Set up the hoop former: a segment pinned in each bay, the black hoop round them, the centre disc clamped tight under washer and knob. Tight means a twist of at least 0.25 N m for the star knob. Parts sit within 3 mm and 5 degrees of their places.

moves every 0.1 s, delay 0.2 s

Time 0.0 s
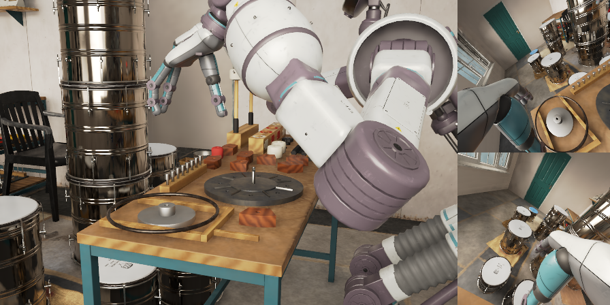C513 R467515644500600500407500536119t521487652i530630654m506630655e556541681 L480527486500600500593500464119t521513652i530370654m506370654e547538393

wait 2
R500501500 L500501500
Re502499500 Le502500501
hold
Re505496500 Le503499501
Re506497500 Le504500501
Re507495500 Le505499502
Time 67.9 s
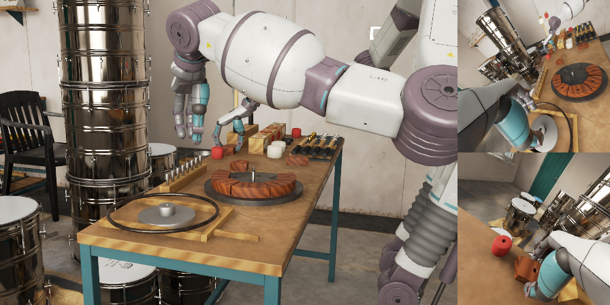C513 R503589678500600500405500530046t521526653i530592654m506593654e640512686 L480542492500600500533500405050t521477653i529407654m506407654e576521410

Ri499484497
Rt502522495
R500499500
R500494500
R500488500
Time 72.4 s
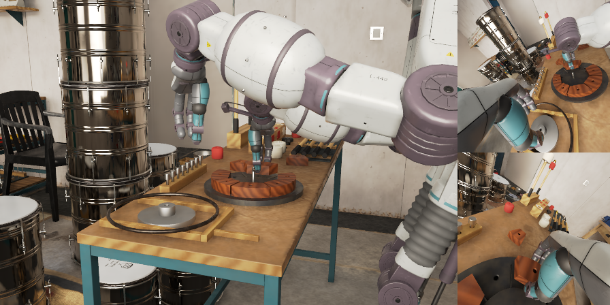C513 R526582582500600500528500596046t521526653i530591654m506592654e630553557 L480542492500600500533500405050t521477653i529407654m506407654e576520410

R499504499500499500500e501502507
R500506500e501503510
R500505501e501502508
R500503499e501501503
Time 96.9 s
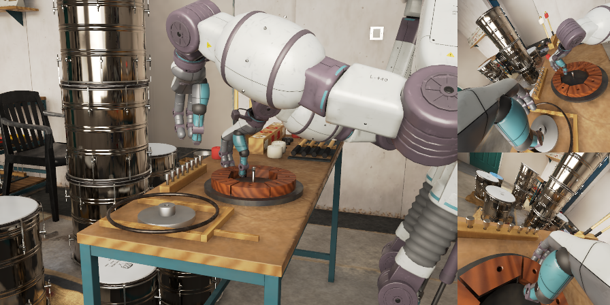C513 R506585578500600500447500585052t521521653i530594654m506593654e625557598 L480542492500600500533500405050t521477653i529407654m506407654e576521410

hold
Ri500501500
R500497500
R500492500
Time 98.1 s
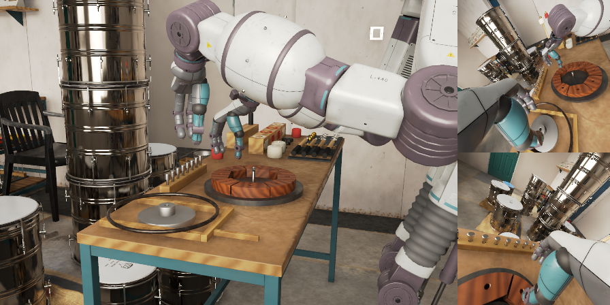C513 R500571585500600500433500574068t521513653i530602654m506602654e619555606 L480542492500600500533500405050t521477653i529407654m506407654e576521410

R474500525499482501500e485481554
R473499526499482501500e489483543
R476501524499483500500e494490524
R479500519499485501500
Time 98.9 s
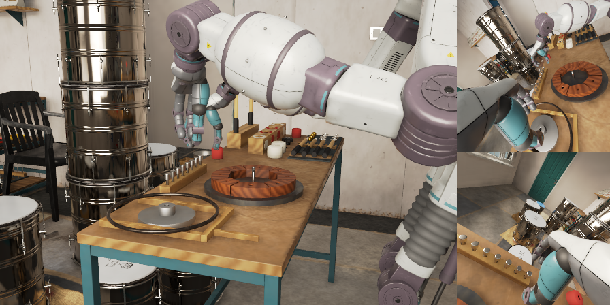C513 R480570602500600501407500537068t521513653i530602654m506602654e610545632 L480542492500600500533500405050t521477653i529407654m506407654e576521410

hold
R500500500500500500500
hold
Ri500502500
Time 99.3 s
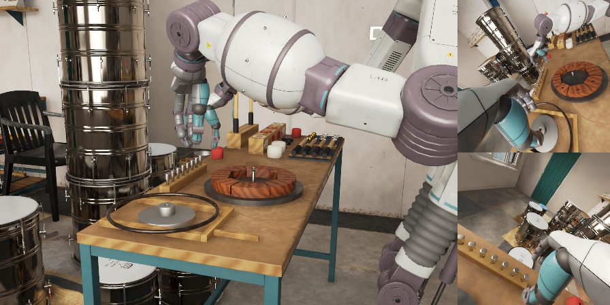C513 R479570604500600500406500534068t521513653i530602654m506602654e609544634 L480542492500600500533500405050t521477653i529407654m506407654e576521410

Rt500494501i501509502m500504501
Rt500484501i502514502m501514501
Rt501479500i503522500m503522501
Rt501479498i503519498m503523500
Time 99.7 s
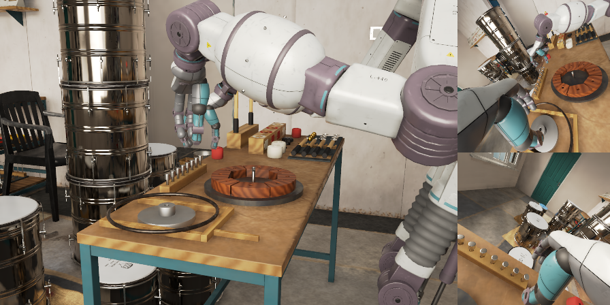C513 R479570604500600500406500534076t521510654i530608656m506605655e609544634 L480542492500600500533500405050t521477653i529407654m506407654e576521410

Rm502515499
hold
hold
hold
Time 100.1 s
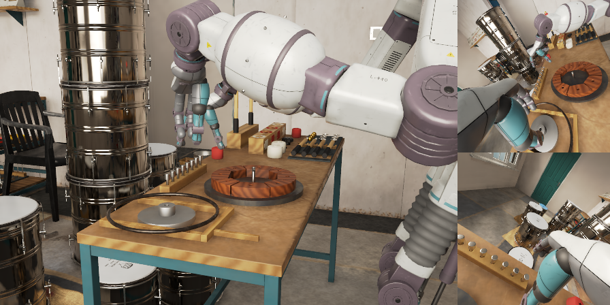C513 R479570604500600500406500534119t522487652i533629654m509629655e609544634 L480542492500600500533500405050t521477653i529407654m506407654e576521410

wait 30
R500501500t500505502i500497501m500499500
R500503499t500509502i500493501m500496500
R500505499t500511501i500490501m500492500
R500506500t500512500i500489500m500490500
R500506500i500490500m500489500
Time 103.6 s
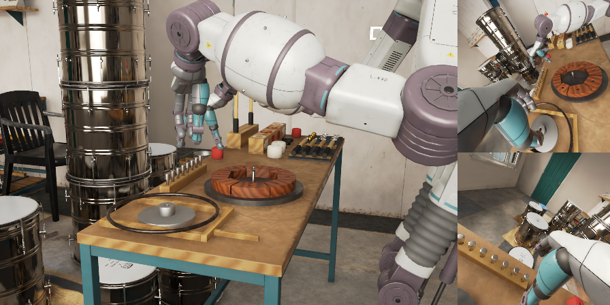C513 R479571604500600500406500534114t522491653i533624655m509628655e609544634 L480542492500600500533500405050t521477653i529407654m506407654e576521410

R500507500i500490500m500489500
R500507500i500490500m500489500
R500507500t499500498i500489500m500489500
R500508499t499504500i500489500m501489500
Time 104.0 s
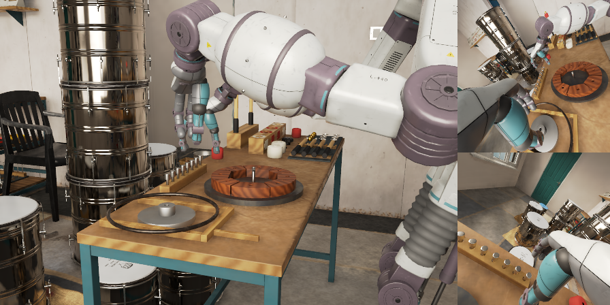C513 R479573604500600500406500534089t522503654i533611655m509614655e610544633 L480542492500600500533500405050t521477653i529407654m506407654e576521410

R500508499t500508500i500489500m501489500
R500508500t500511500i500489500m500489500
R500508500t500511500i500489500m500489500
R501508500t500511500i500489500m500489500
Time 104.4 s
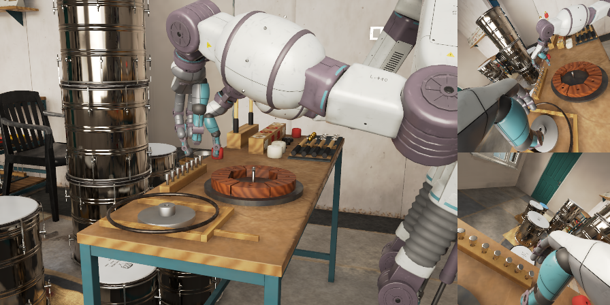C513 R479577603500600500406500534071t521508653i533597655m509600655e611545633 L480542492500600500533500405050t521477653i529407654m506407654e576521410

R501506500t500511500i500495500m500489500
R500504500t500510500i500495500m500495500
R500503500t500511500m500495500
R500502500t500506500i500499500m500499500
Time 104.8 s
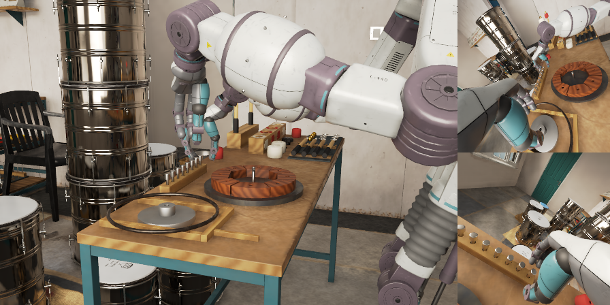C513 R479579603500600500406500534045t521521653i533586655m509587655e611545632 L480542492500600500533500405050t521477653i529407654m506407654e576521410

R500501500t500502499i500497499m500496499
Rt500501500i500498500m500498500
Rt500504500i500495500m500495500
Rm500496500
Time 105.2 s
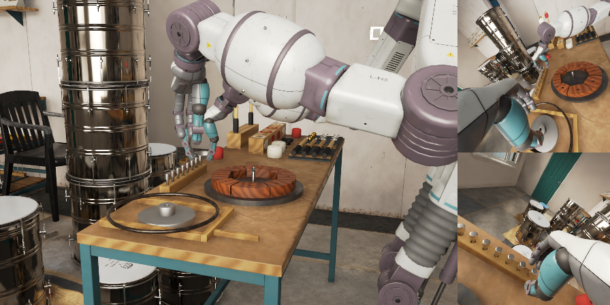C513 R479580603500600500406500534034t521528653i533583654m509583654e612545632 L480542492500600500533500405050t521477653i529407654m506407654e576521410

Rt500505500i500495500m500495500
Rt500505500i500495500m500495500
Rt500505500i500495500m500495500
Rt500505500i500495500m500495500
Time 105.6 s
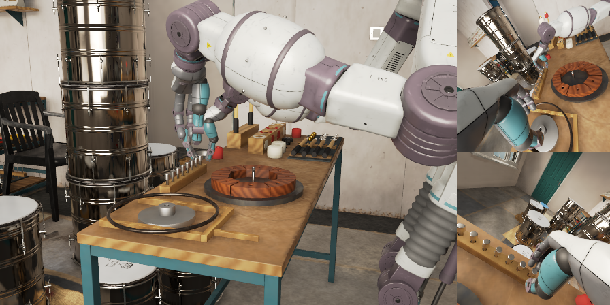C513 R479580603500600500406500534025t522533653i533578655m509578654e612545632 L480542492500600500533500405050t521477653i529407654m506407654e576521410

Rt500505500i500495500m500495500
Rt500505500i500494500m500495500
Rt500505500i500494500m500495500
Rt499505500i500494500m500495500
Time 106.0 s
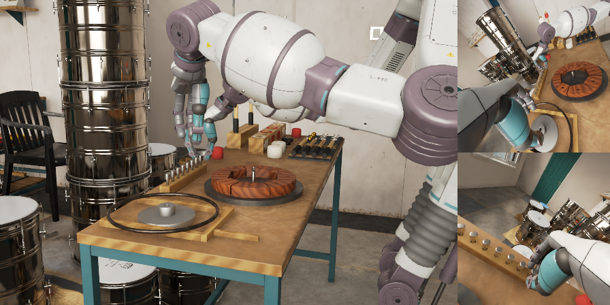C513 R479580603500600500406500534012t522539653i533572655m509572655e612545632 L480542492500600500533500405050t521477653i529407654m506407654e576521410

Rt500501499i500498499m500499499
Rt500506498i499497498m500498498
Rt501512496i499496497m499496497
Rt501515496i498494498m499494497
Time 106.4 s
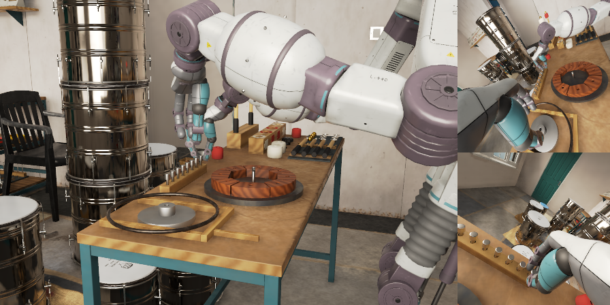C513 R479580603500600500406500534007t521541653i534568655m509569655e612545632 L480542492500600500533500405050t521477653i529407654m506407654e576521410

hold
Rt501512496m500493497
Ri499493497
hold
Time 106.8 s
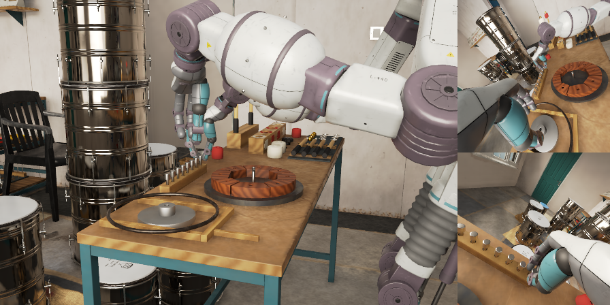C513 R479580603500600500406500534004t522544653i533568655m509569654e612545632 L480542492500600500533500405050t521477653i529407654m506407654e576521410

hold
R500497500
R500495500
R500491500
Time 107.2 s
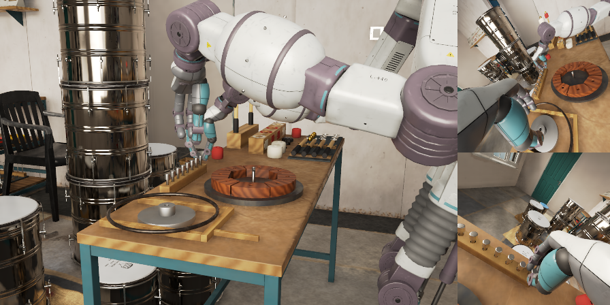C513 R479580603500600500406500534004t522544653i534567654m509569654e612545632 L480542492500600500533500405050t521477653i529407654m506407654e576521410

R501489500
R501488500
R501487500
R502483498e495496504
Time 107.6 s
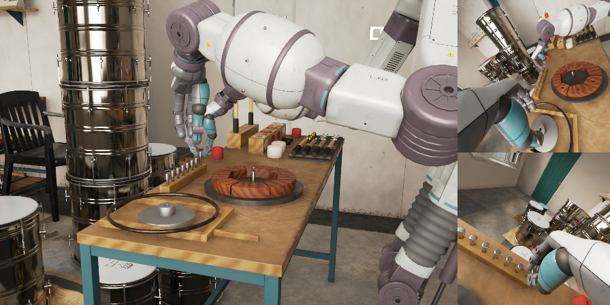C513 R479576603500600500406500534004t522544652i534567654m509569654e611545633 L480542492500600500533500405050t521477653i529407654m506407654e576521410

R505479495
R512480488
R520484481
R524490477
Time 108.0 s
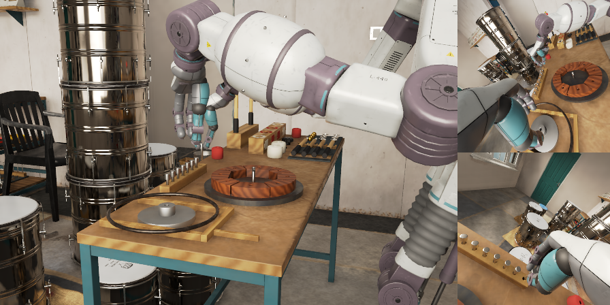C513 R481569602500600500406500534004t522544652i534567654m509569654e610544634 L480542492500600500533500405050t521477653i529407654m506407654e576520410

R526495476
R526499475
R526500475e513507493
R525500475e512506494
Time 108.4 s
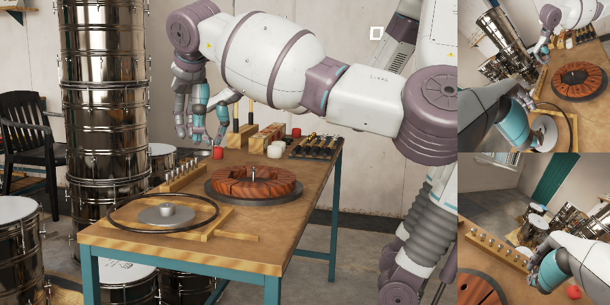C513 R491565593499600500406499534004t522544652i534567654m509569654e614547631 L481542492500600500533500405050t521477653i529407654m506407654e576521410

R525500476
R522502479
R518503482
R514505487
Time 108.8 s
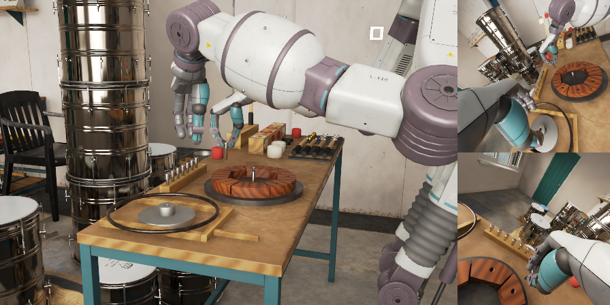C513 R501565583499600500406499534004t522544652i534567654m509569654e620550628 L480542492500600500533500405050t521477653i529407654m506407654e576521410

R509505491
R505504495
hold
hold
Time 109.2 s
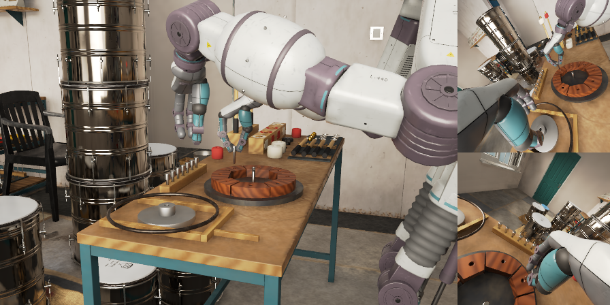C513 R506567578500600500406500534004t522544652i534567654m509569654e624552625 L480542492500600500533500405050t521477653i529407654m506407654e576521410

hold
R499502501
R499505502
R500507502
R500507501
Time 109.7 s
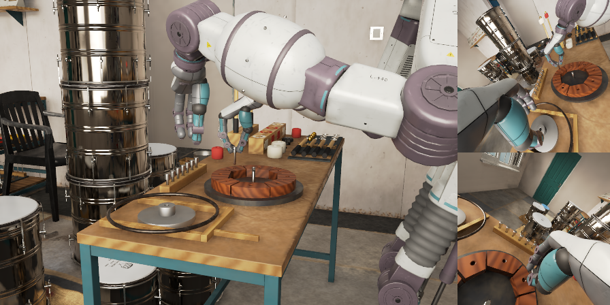C513 R506568578500600500406500534004t522544652i534567654m509569654e625552625 L480542492500600500533500405050t521477653i529407654m506407654e576521410

R500506500
R500507500
R500509500
R500510500
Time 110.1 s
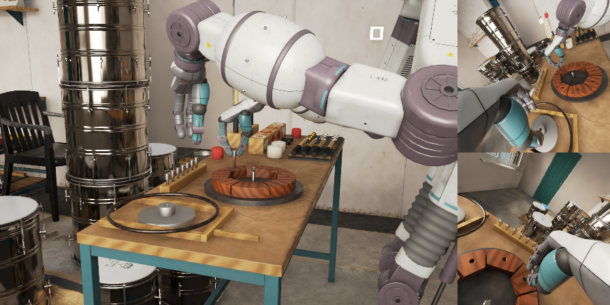C513 R506571578500600500406500534004t522544652i534567654m509569654e626552625 L480542492500600500533500405050t521477653i529407654m506407654e576521410

R501511500
R501510500
R500509500
R499507500
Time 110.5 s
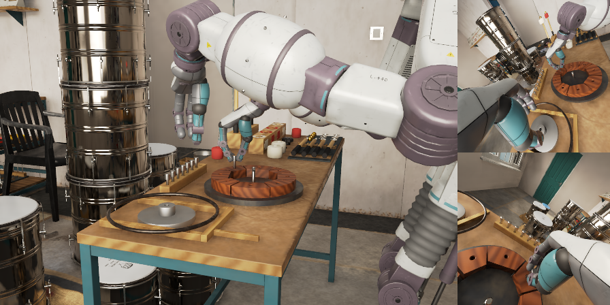C513 R506575578500600500406500534004t522544652i534567654m509569654e627552625 L480542492500600500533500405050t521477653i529407654m506407654e576521410

R500506500e501499503
R500505500
R500505500
R501505500
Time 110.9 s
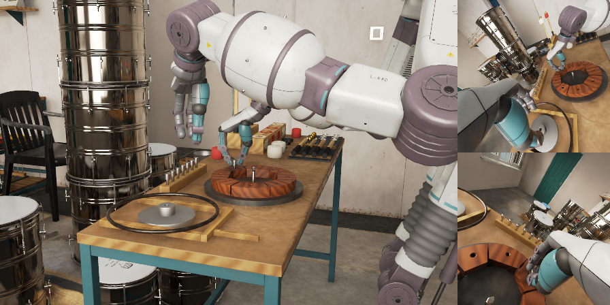C513 R506578578500600500406500534004t522544652i534567654m509569654e628553625 L480542492500600500533500405050t521477653i529407654m506407654e576521410

R500503500
hold
Rt502512496i498495498m499492496
hold
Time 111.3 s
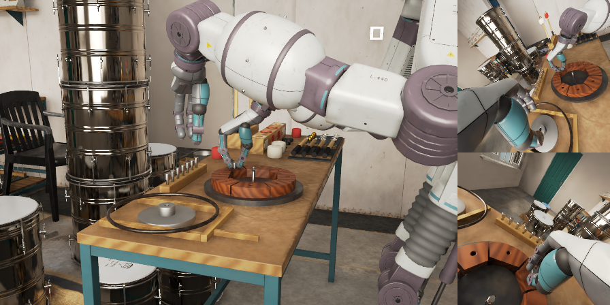C513 R506579578500600500406500534004t522543652i534567654m509569654e629553625 L480542492500600500533500405050t521477653i529407654m506407654e576521410

Rt502509498i499496499m499494498
Rt500503499i500498499m500498499
Rt499500500i501500500m500501500
Rt499499500m501502500
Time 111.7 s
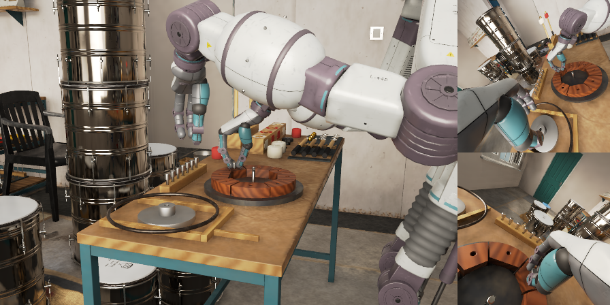C513 R506579578500600500406500534004t523543652i533568654m509568654e629553625 L480542492500600500533500405050t521477653i529407654m506407654e576521410

Ri500501500
Rt500499500m500501500
Rt500497500i499503500m500503500
Rt499492500i500510500m500510500
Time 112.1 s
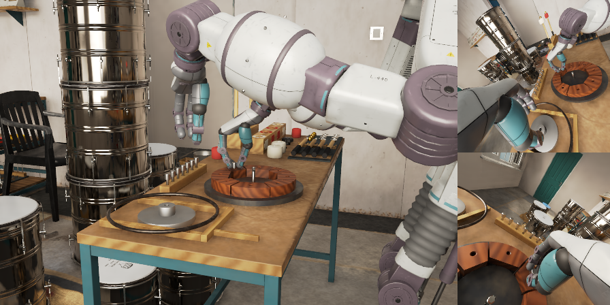C513 R506579578500600500406500534007t522542653i534569654m510571654e629553625 L480542492500600500533500405050t521477653i529407654m506407654e576521410

Rt499490500i500513500m500512500
Rt499490500i500509500m500507500
Rt500493500i500503500
Rt500498500m500499500
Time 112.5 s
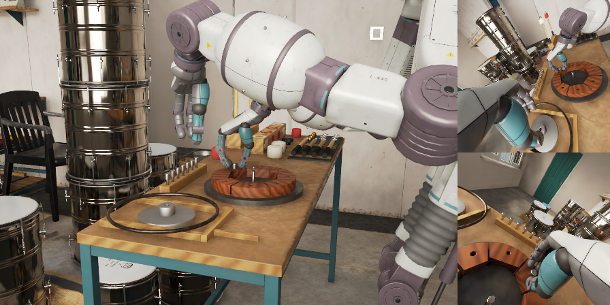C513 R506579578500600500406500534026t521534653i534579654m509581654e629553625 L480542492500600500533500405050t521477653i529407654m506407654e576521410

R500499500t500503500
R501494500t500505500
R500489501t500505500
R496483503
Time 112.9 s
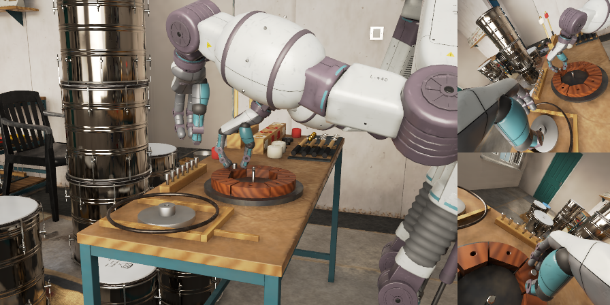C513 R506579578500600500406500534029t521531653i534580654m509581654e629553625 L480542492500600500533500405050t521477653i529407654m506407654e576521410

R491480506
R481484511
R473491515
R468497518e475492507
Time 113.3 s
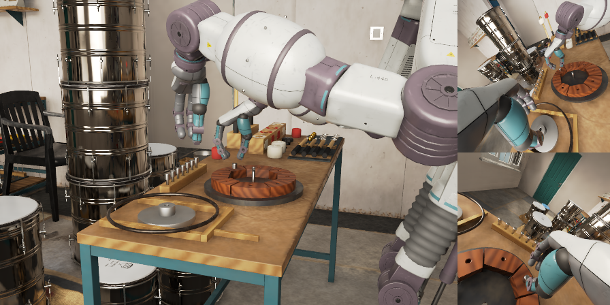C513 R504572580500600500406500534025t521535653i534580654m509581654e626552625 L481542492500600500533500405050t521477653i529407654m506407654e576520410

R467499518
R466500519
R466500519
R468503519
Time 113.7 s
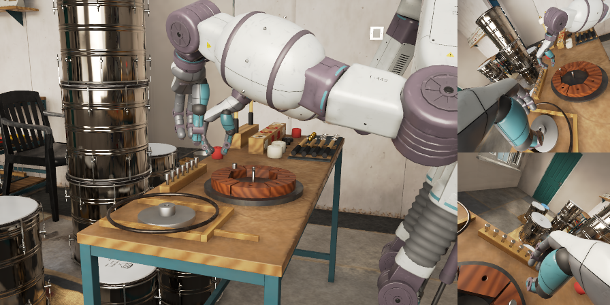C513 R491571587501600500406501534025t521535653i534580654m509581654e616549628 L480542492500600500533500405050t521477653i529407654m506407654e576521410

R471507517
R479513512
R488518507e497498502
R496520502
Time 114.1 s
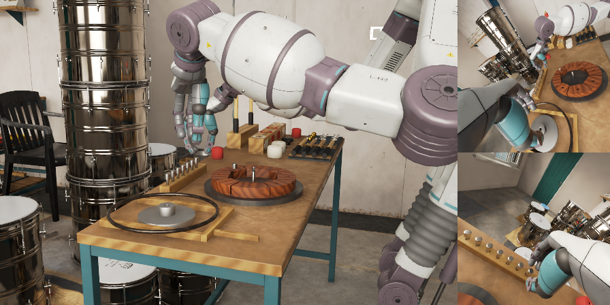C513 R478573594501600500406501534025t521535653i534580654m509581654e607545628 L480542492500600500533500405050t521477653i529407654m506407654e576521410

R499515501
R501509500
hold
hold
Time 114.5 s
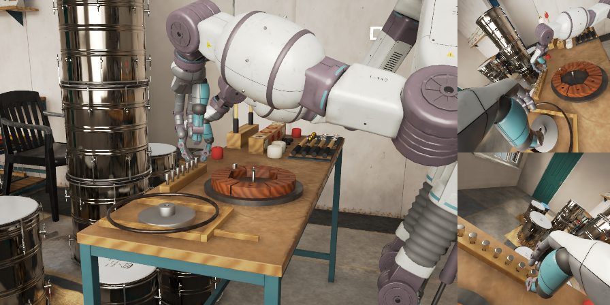C513 R476580595500600500406500534025t521535653i534580654m509581654e607545628 L480542492500600500533500405050t521477653i529407654m506407654e576521410

Ri500499500m500499500
Rt500503500i500496500m500495500
hold
Ri500496500m500495500
Rt500503500i500496500m500495500
Ri500496500m500495500
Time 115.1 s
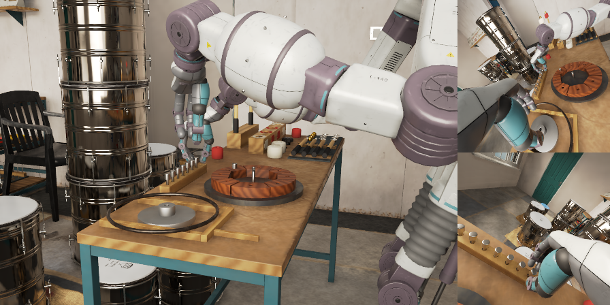C513 R476580596500600500406500534019t521537653i534577654m509577654e607545628 L480542492500600500533500405050t521477653i529407654m506407654e576521410

Rt500503500i500496500m500495500
Rt500503500i500496500m500495500
Rt500503500i500496500m500495500
Rt500503500i499495500m500495500
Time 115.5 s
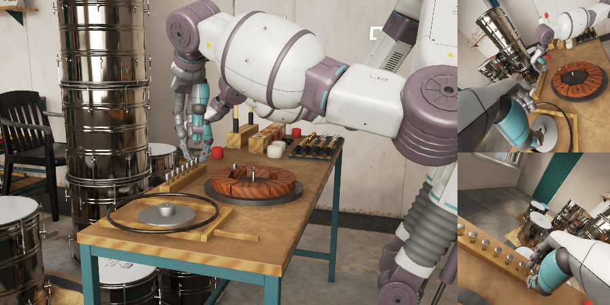C513 R476580595500600500406500534011t522540653i534573654m509571654e607545628 L480542492500600500533500405050t521477653i529407654m506407654e576521410

Rt499500500i499500500m500499500
Rt500506498i499498499m499498498
Rt501511497i499496498m499496497
Rt502514496i499494498m499494497
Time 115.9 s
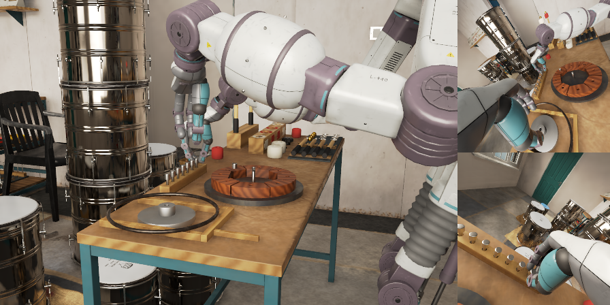C513 R476580596500600500406500534007t521541653i534569655m509567655e607545628 L480542492500600500533500405050t521477653i529407654m506407654e576521410

hold
Rt501508498m500497499
R500497500t500507498
R500495500m500499500
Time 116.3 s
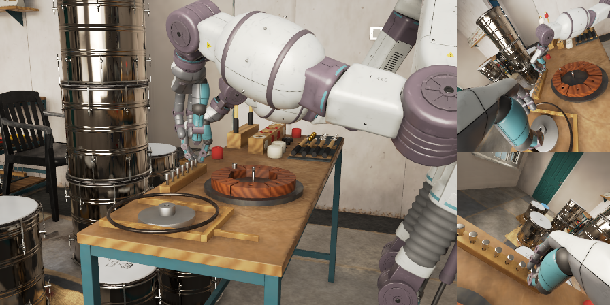C513 R476580595500600500406500534003t522544652i534570655m509565653e607545628 L480542492500600500533500405050t521477653i529407654m506407654e576521410

R499491500
R500489500
R500487500
R501487500
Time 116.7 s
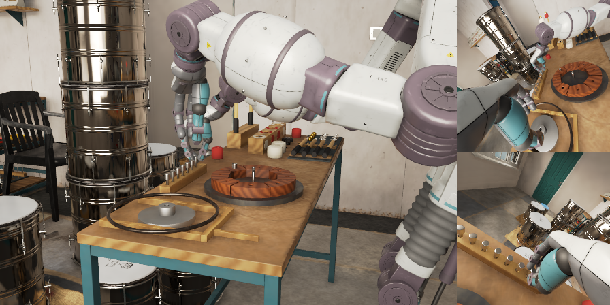C513 R476578596500600500406500534004t522544653i534570655m509566654e607545628 L480542492500600500533500405050t521477653i529407654m506407654e576521410

R502482499
R506477498
R516477496
R525480493e512502506
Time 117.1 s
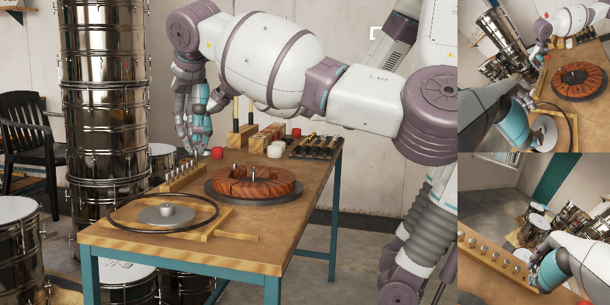C513 R476572595500600500406500534004t521544653i534570655m509566654e606545629 L480542492500600500533500405050t521477653i529407654m506407654e576521410

R531486491t501509498i498492498m500497499e517504506
R533490490t501511497i498491497m500496499
R535497490t501512496m500496498
R535498490
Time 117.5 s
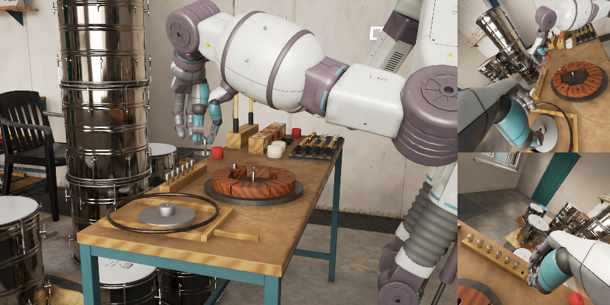C513 R485563593499600500406499534004t521544653i534570655m509566654e610545631 L480542492500600500533500405050t521477653i529407654m506407654e576521410

R535500490t501513496i498490496m500496498
R535501489
R535501489e523505503
R535500489
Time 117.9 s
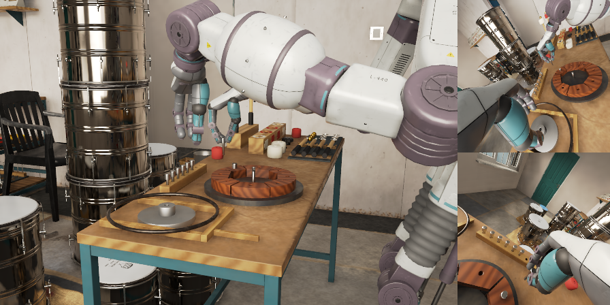C513 R500562589499600500406499534003t521544653i534570655m509565654e620549631 L480542492500600500533500405050t521477653i529407654m506407654e576521410

R535500490
R534502490
R529508491
R522513494
